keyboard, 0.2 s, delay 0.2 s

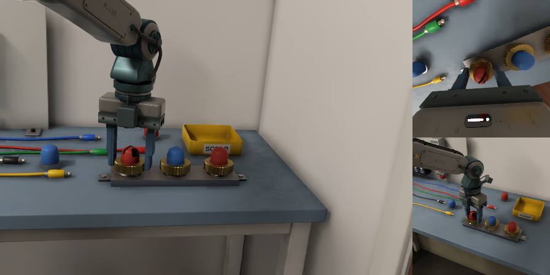R -113 338 815, -1 100 -1, 99 0 -10, 57. Camera 375, 3 33 95, 100 -9 0

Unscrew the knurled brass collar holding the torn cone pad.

> w1 q24 x10
